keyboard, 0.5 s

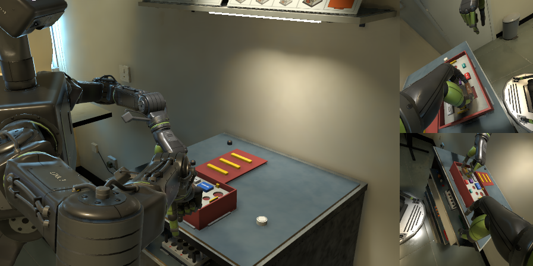R -60 535 747, 1 100 0, 14 0 99, 24, tips 15 20 124, 15 74 125, 7 44 74, -10 40 66, -22 39 60. L -107 555 1002, -11 99 -12, -71 1 70, 17, tips 15 -25 124, 15 -69 125, 7 -45 63, -10 -42 56, -22 -42 51. Base. Camera 640, -1 38 92, 100 2 0

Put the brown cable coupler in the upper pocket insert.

R> d1 x1 L> a5 f7 w2 e1 x15
